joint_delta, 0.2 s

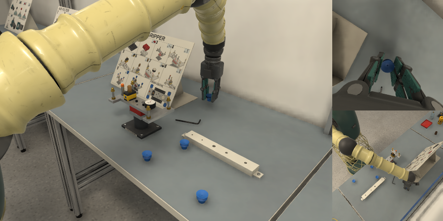R joints 113 17 24 64 -35 -56 15, 954 -273 58, 0 0 -100, 0 -100 0, 28. Torso joints 642. Camera -61 -647 576, 76 44 -48, 50 -87 -1

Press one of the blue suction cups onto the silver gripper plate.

R554509488564501503517472
